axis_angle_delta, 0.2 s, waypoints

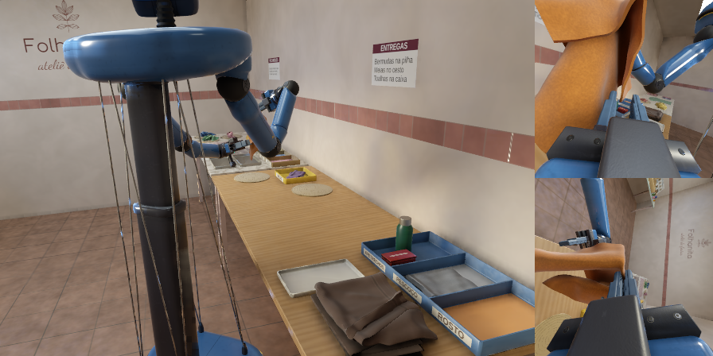R 598 -89 529, 21 87 -45, 11 44 89, 6. L 559 -47 370, -33 -89 31, -94 34 0, 26. Base. Camera -1156 -808 720, 90 35 -28, 35 -94 -4

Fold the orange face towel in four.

right position: 0.0 0.0 0.0; gripper: 0.7
left position: -0.3 -0.8 0.3; rotation: 0.08 -0.60 0.80 0.2
base: 0.0 0.0 0.0
